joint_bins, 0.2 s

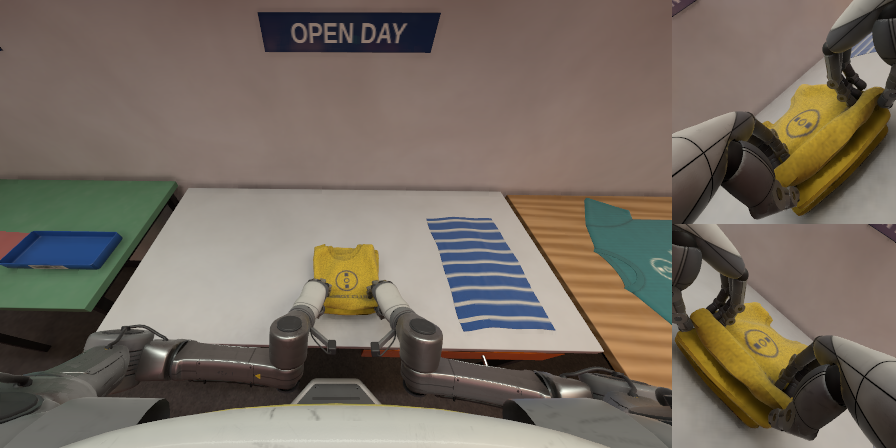R joints 8 45 -75 127 -32 -68 79, 390 -117 885, 24 6 -97, 94 23 25, 23, tips 15 31 135, 25 71 136, 7 71 135, -12 71 131. L joints 21 35 -87 123 -30 -80 85, 394 41 885, 24 -6 -97, -94 24 -24, 27, tips 15 -30 134, 25 -73 135, 7 -72 135, -11 -72 132. Torso joints 867. Base. Head 0 50. Camera 130 0 1561, 64 0 -77, 0 -100 0

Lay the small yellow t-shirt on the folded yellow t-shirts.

127 128 128 129 127 127 128 73 128 127 128 128 129 128 128 129 128 128 129 128 127 128 127 129 126 127 128 79 127 130 128 128 127 128 128 126 128 128 125 128 128 128 128 128 128 128
